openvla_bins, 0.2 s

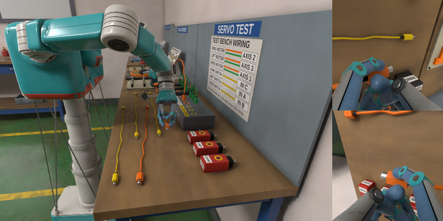R 5 48 728, 2 98 -18, 68 12 73, 0, tips 0 26 79, 19 0 126, 0 18 126, 15 0 93. L -78 -176 1255, -10 62 78, -85 -46 26, 0, tips 0 -26 79, 14 0 124, 0 -24 128, 15 0 93. Base. Camera 1256, 0 -92 -39

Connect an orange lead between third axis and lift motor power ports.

129 117 131 147 142 136 0 128 128 128 128 128 128 128 128 128 128 128 128 129 118 128 111 116 121 0 128 128 128 128 128 128 128 128 128 128 128 128 128 128 128
